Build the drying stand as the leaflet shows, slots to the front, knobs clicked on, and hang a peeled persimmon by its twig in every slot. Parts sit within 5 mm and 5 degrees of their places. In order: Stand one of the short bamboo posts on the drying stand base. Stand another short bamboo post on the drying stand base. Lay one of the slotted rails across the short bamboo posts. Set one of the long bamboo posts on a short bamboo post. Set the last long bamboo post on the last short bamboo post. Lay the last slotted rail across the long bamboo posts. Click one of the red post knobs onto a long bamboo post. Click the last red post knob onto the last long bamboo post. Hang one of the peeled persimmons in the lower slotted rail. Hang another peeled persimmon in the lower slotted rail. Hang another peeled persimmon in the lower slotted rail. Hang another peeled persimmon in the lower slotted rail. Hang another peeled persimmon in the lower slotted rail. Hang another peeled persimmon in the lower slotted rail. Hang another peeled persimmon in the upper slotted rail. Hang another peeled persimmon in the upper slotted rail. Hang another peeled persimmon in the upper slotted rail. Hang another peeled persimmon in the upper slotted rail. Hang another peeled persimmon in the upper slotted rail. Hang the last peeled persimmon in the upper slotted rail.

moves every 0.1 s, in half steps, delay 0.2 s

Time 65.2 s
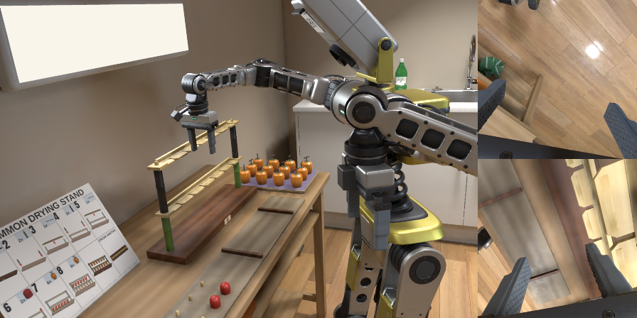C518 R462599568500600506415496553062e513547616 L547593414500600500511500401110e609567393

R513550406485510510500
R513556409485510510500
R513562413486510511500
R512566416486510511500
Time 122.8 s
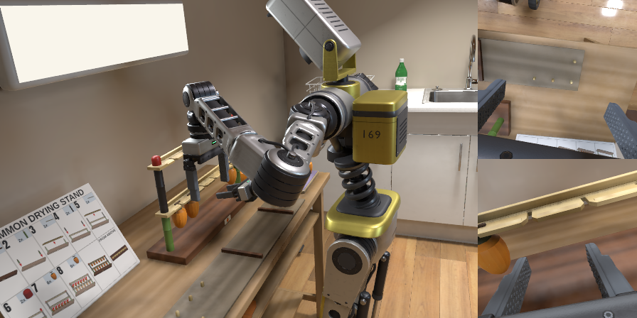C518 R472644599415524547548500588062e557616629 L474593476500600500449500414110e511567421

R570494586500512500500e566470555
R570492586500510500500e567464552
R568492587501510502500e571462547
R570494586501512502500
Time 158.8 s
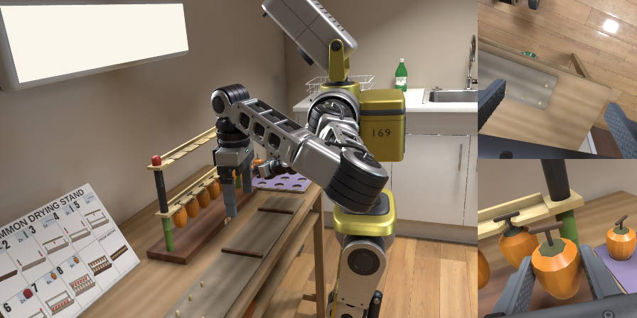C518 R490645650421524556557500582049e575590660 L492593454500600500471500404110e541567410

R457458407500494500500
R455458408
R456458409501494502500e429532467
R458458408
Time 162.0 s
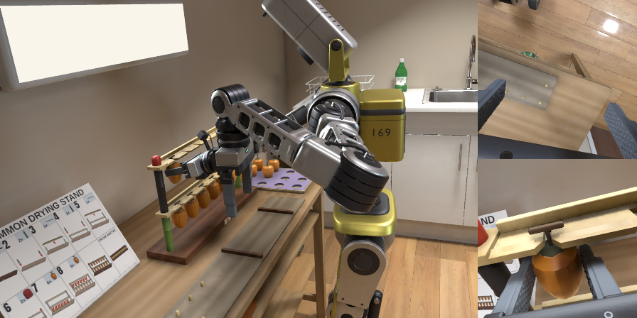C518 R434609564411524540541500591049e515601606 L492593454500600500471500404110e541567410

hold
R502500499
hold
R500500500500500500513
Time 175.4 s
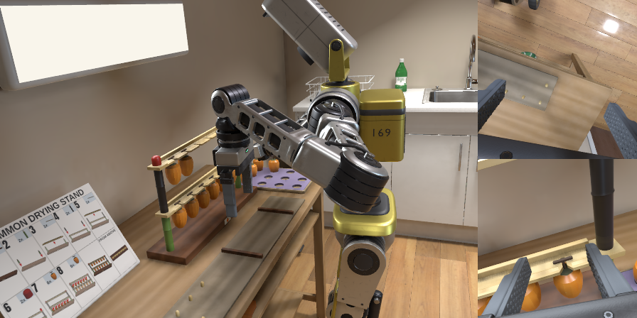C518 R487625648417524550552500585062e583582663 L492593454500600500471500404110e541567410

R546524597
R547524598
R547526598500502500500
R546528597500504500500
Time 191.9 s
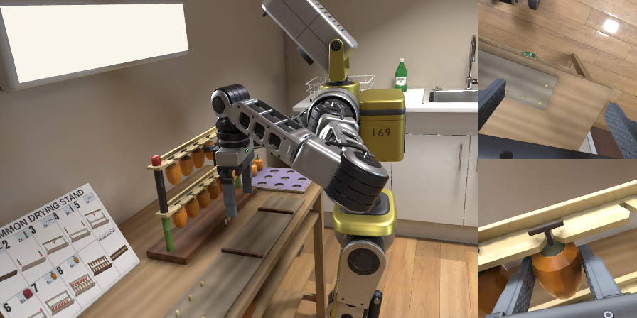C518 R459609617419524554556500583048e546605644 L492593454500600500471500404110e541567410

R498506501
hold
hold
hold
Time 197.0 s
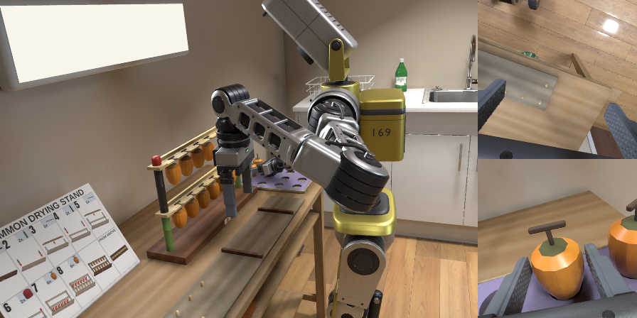C518 R495666710416524549551500586059e578596657 L492593454500600500471500404110e541567410

hold
R501500502500500500497
hold
R500500500500500500497
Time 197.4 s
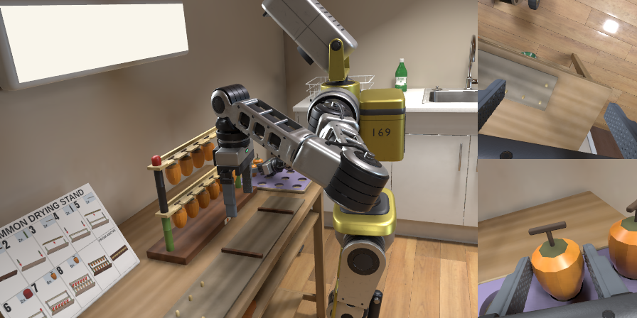C518 R495666710416524549551500586053e578596657 L492593454500600500471500404110e541567410

hold
R500500500500500500497
hold
R502486496500500500497
R505462490
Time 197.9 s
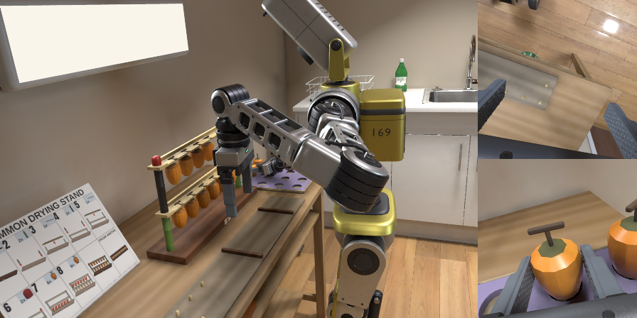C518 R495666710416524549551500586051e578596657 L492593454500600500471500404110e541567410

R515448471500500500497
R525450443500498500500
R528450422500496500497
R529448412500496500500
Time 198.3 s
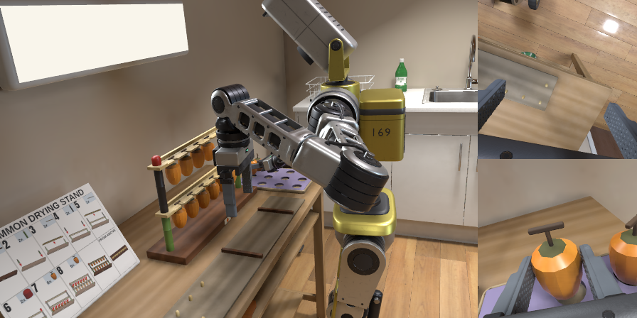C518 R497659707417524549551500586049e583590660 L492593454500600500471500404110e541567410

R520446409500496500500
R504444410501496502500
R488442410501496502500
R476440411500494500500
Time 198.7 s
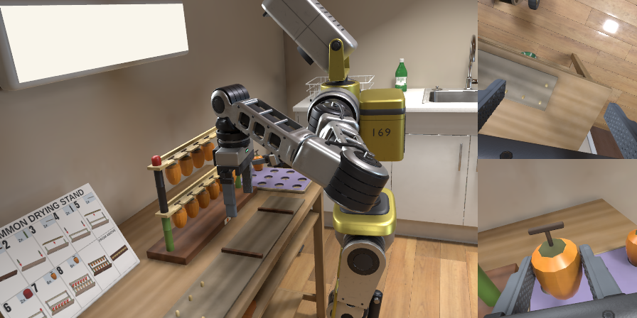C518 R503648689416525547549500587049e592576662 L492593454500600500471500404110e541567410

R465440413
R460440416501496502500
R456442417501494502500
R454442418
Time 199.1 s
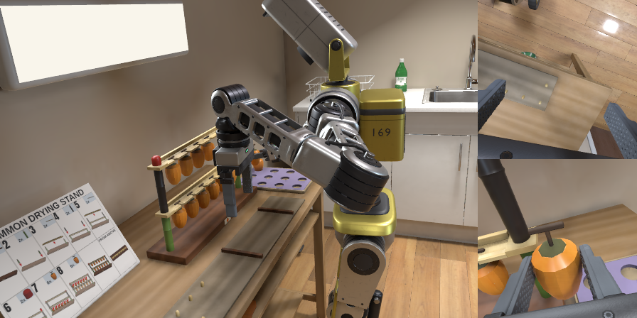C518 R497634668414525545546500589049e593571663 L492593454500600500471500404110e541567410

R452442419500496500500
R452442419500496500500
R454442420499496503500
R454444420499496503500e446544497
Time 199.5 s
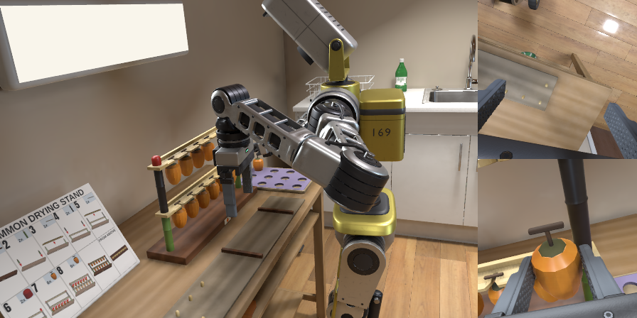C518 R487621650413525542544500590049e588578663 L492593454500600500471500404110e541567410

R458448427500496500500e442540495
R467456441500496500500
R478472462
R489488483
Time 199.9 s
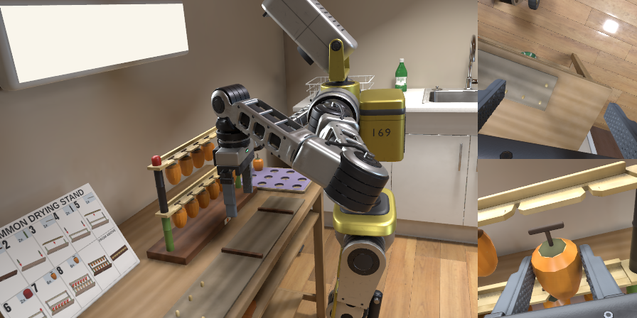C518 R479611635412524540541500591049e579585662 L492593454500600500471500404110e541567410

hold
R502500499500498500500
hold
hold
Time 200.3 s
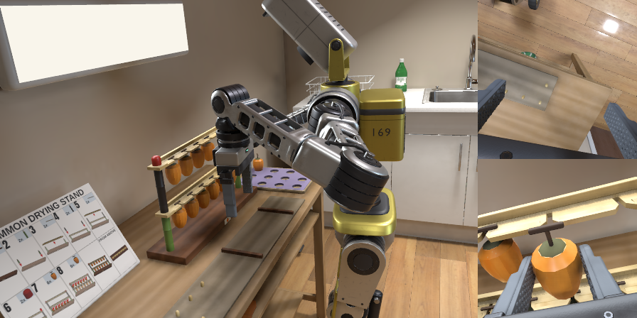C518 R476607630411524539540500591049e574588661 L492593454500600500471500404110e541567410

R484504508500502500500
R468504516
R463502517500502500500
R466500514
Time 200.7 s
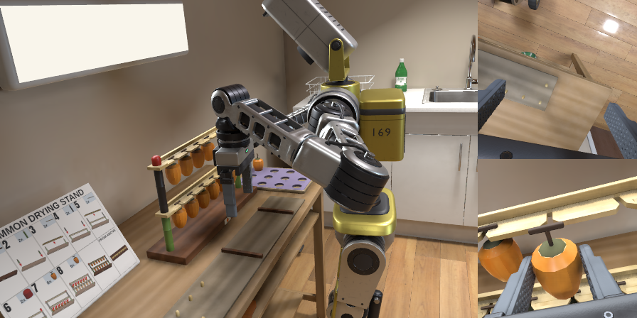C518 R475608631411524539540500592049e574588661 L492593454500600500471500404110e541567410

R473500513
R478502510
R487504506
R495508503
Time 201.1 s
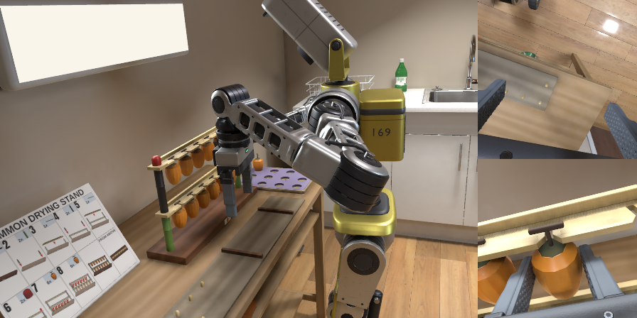C518 R467608634412525540541500591049e569590660 L492593454500600500471500404110e541567410

hold
hold
hold
R500500500500500500513
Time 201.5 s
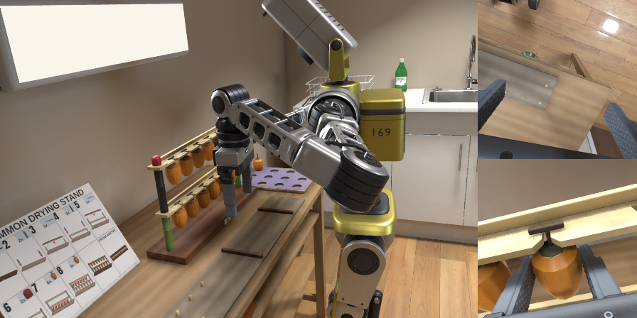C518 R466610635412524540541500591049e569591660 L492593454500600500471500404110e541567410

hold
hold
hold
R516498492
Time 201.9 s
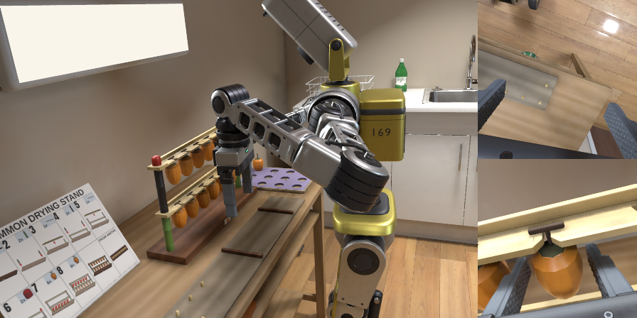C518 R466610635412524540541500591062e569591660 L492593454500600500471500404110e541567410

R544492479
R559490481
R558494498500498500500
R550502530500496500500
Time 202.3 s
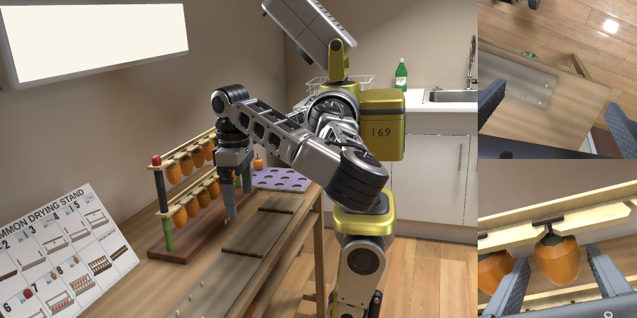C518 R474608632412525540541500591062e573589661 L492593454500600500471500404110e541567410

R539508565500494500500
R536512589500494500500
R537514598500492500500
R538514599500492500500
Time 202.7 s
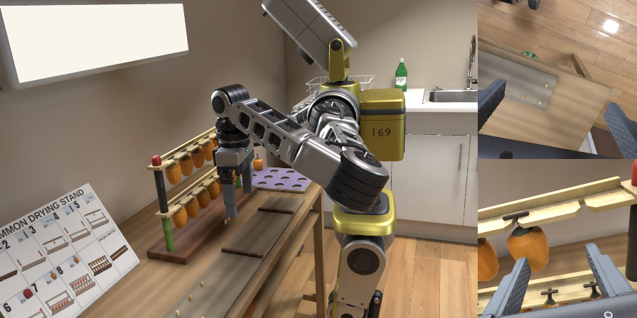C518 R483609644410524536538500593062e588574663 L492593454500600500471500404110e541567410

R538512599500492500500
R538512599500492500500
R539514601500492500500
R537514602500492500500
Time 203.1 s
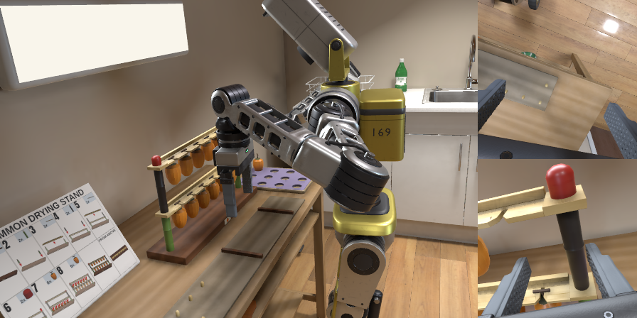C518 R491612665408524530531500595062e599557661 L492593454500600500471500404110e541567410

R536512600500494500500
R533512600500492500500
R530514602500492500500
R524516604498492501500
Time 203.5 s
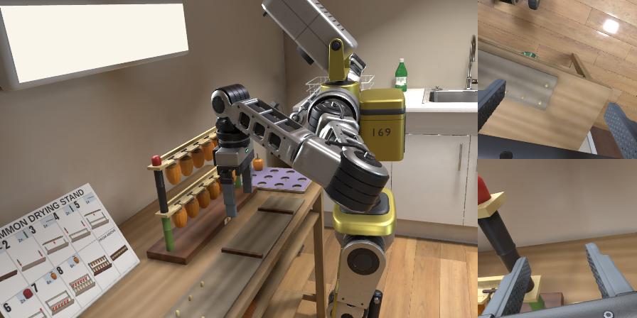C518 R499615688406524525526499597062e602553660 L492593454500600500471500404110e541567410

R518514602498492501500
R512512604500492500500
R506512606500492500500
R502512596500494500500
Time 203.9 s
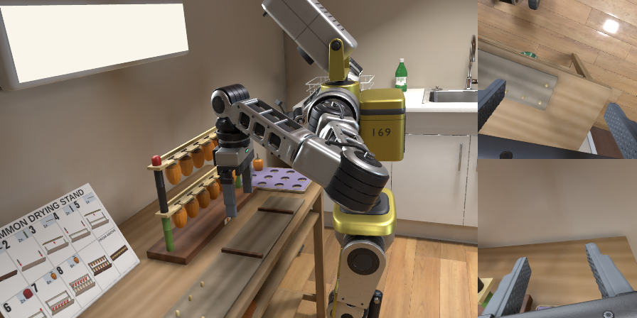C518 R503618710405524519519500598062e597560662 L492593454500600500471500404110e541567410

R499510579499496498500
R496506553
R496504524500500500500
hold
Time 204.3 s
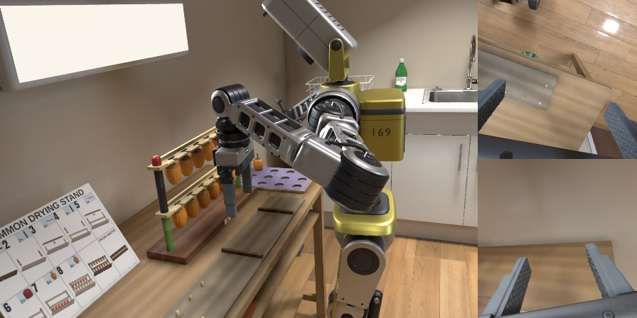C518 R503620727404524515515500599062e589574663 L492593454500600500471500404110e541567410

hold
hold
R500504500 L500504500
R500514500e500510500 L500514500e500516500
R500528500e501526502 L500528500e497532499
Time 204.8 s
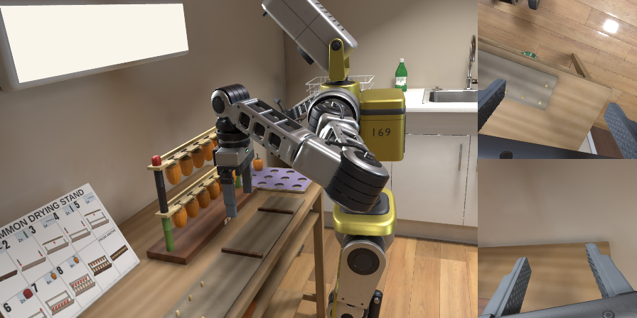C518 R503620728404524515515500599062e588575663 L492593454500600500471500404110e541567410

R500540500e500540500 L500540500e498544501
R500548500e496544500 L500548500e504538500
R500548500e496544500 L500548500e504538500
R500544500e498546501 L500546500e502542499
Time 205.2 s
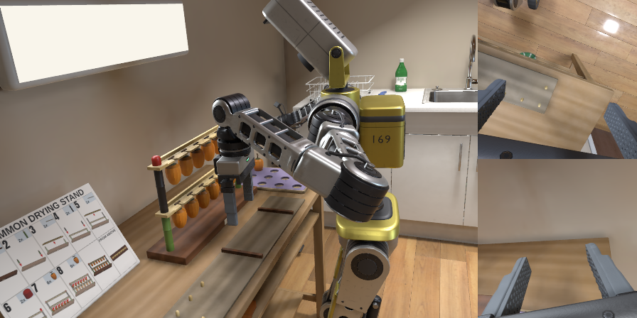C518 R503626728404524515516500599062e588581663 L492599454500600500471500404110e541573410

R500542500e500542500 L500542500e500542500
R500542500e500542500 L500542500e500542500
R500542500e500542500 L500542500e500544500
R500542500e500542500 L500540500e500542500
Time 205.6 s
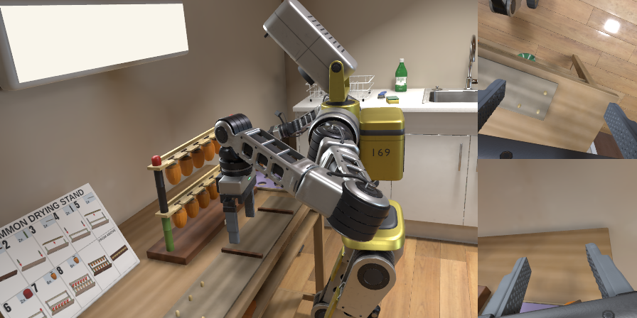C518 R503638728404524515515500599062e587593663 L492610454500600500471500404110e542584410

R500540500e500540500 L500540500e500540500
R500538500e502538499 L500538500e498540501
R500530500e503532501 L500532500e496538500
R500518500e506522501 L500518500e493530500
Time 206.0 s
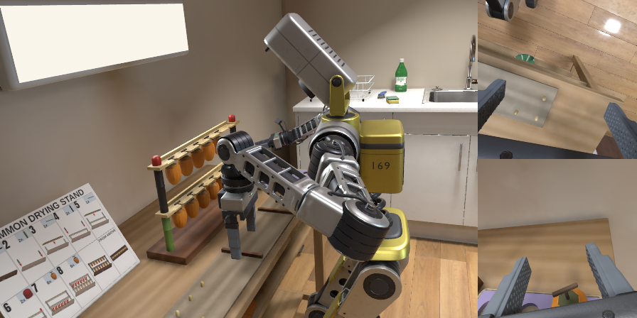C518 R503647728404524515515500599062e587601663 L492619454500600500471500404110e542593410

hold
hold
hold
hold
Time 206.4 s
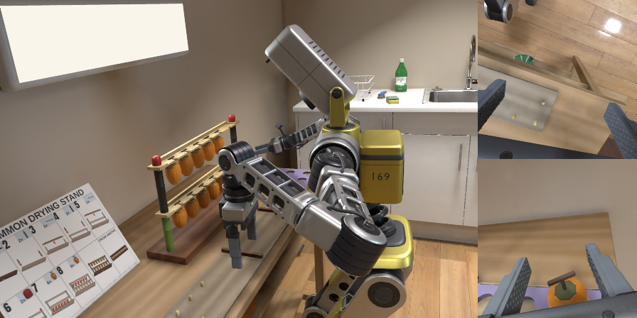C518 R503650728404524515515500599062e588604663 L492622454500600500471500404110e541597410

hold
R502526499500500500497
R502550499
R502558499
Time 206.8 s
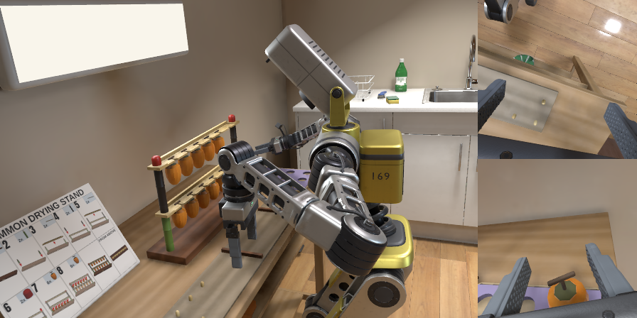C518 R503650728404524515515500599062e588604663 L492622454500600500471500404110e541597410

R502552499
R502548499
R499542498e468530494
R497526499
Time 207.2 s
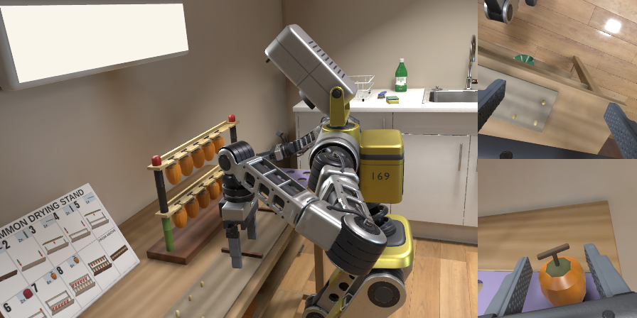C518 R504661727404524515515500599059e583612662 L492622454500600500471500404110e541597410

hold
hold
hold
R501500502500500500497
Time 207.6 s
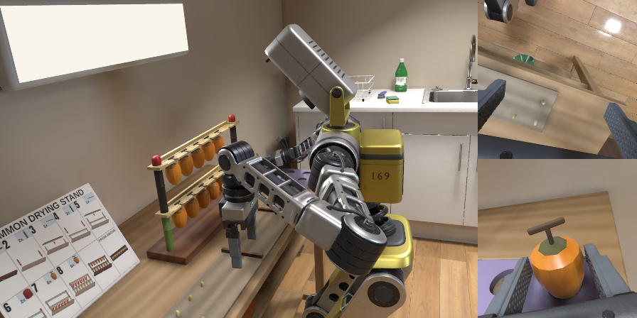C518 R503666727404524515515500599059e579616661 L492622454500600500471500404110e541597410

hold
hold
R499500498500500500497
hold
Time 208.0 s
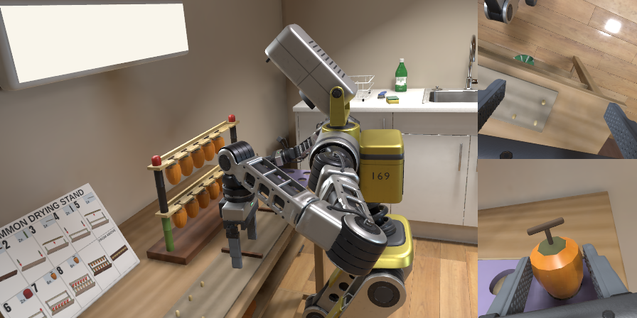C518 R503666727404524515515500599056e578616661 L492622454500600500471500404110e541597410

R500500500500500500497
hold
R500500500500500500497
hold
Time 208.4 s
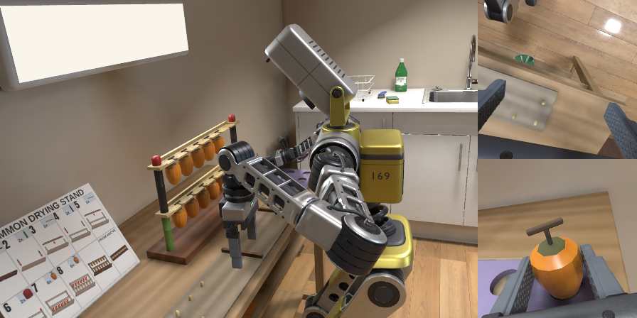C518 R503666727404524515515500599051e579616661 L492622454500600500471500404110e541597410

R500500500500500500497
R501488497
R501462490500502500497
R500446478500506500500
R499450458500508500497
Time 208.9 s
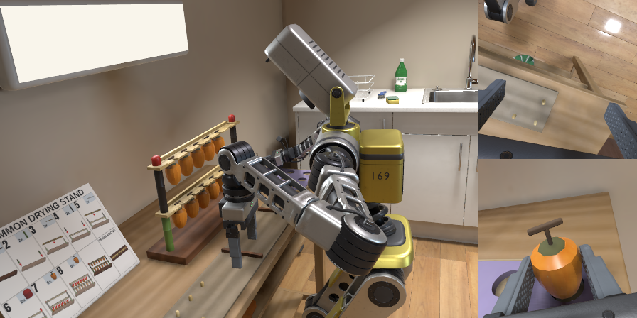C518 R503665727404524515516500599049e580615662 L492622454500600500471500404110e541597410

R498458442500510500500
R497454428500512500500
R496448417500514500500
R496446412500514500500
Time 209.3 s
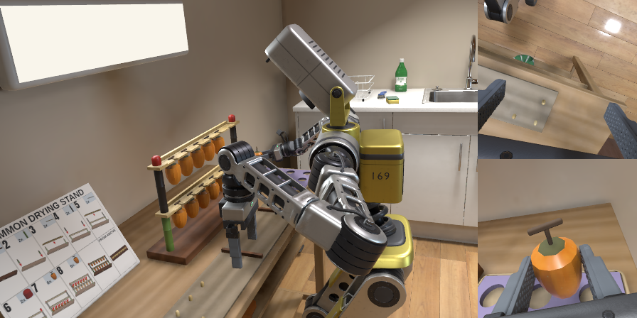C518 R503653715406524524524500597049e595594663 L492622454500600500471500404110e541597410

R494446413500514500500
R490446414498514501500
R485446414498514501500
R482444416501514502500
